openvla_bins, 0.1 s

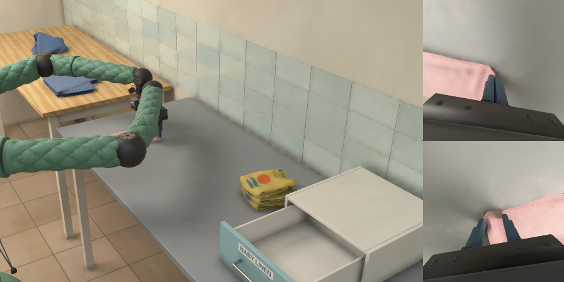R -248 -25 2256, -2 88 47, -84 23 -48, 38. L -298 -84 2337, 1 91 41, 85 -23 48, 2. Base. Camera 1020, 1 -89 -45

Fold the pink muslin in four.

127 128 128 128 129 127 78 128 128 128 128 128 128 0 128 128 128
